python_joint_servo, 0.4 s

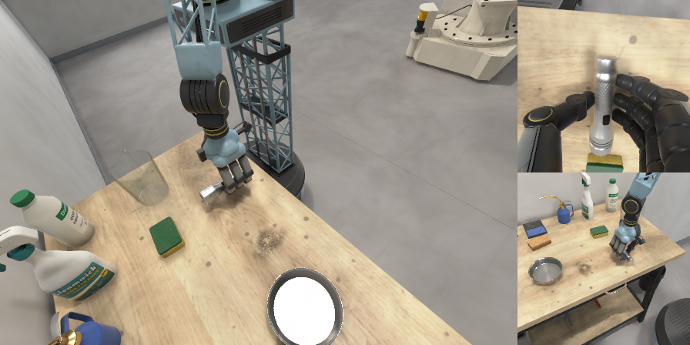R joints -63 50 -9 113 19 16 -51, 400 484 50, 4 0 -100, -1 100 0, 24, tips 0 -24 175, 30 24 177, 0 23 178, -30 23 178. Torso joints 727. Camera 558 922 581, -33 -56 -76, -77 63 -13
arm.servo_j([-1.102, 0.879, -0.156, 1.978, 0.325, 0.279, -0.895])
arm.gripper.move(0.024)
arm.move_thumb(0.000, -0.024, 0.175)
arm.move_index(0.030, 0.024, 0.177)
arm.move_middle(0.000, 0.023, 0.178)
arm.move_ring(-0.030, 0.023, 0.178)
torso.move(0.727)

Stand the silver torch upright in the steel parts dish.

arm.servo_j([-1.072, 0.808, -0.137, 1.982, 0.333, 0.337, -0.885])
arm.gripper.move(0.009)
arm.move_thumb(0.000, -0.005, 0.167)
arm.move_index(0.030, 0.012, 0.174)
arm.move_middle(0.000, 0.013, 0.174)
arm.move_ring(-0.030, 0.012, 0.174)
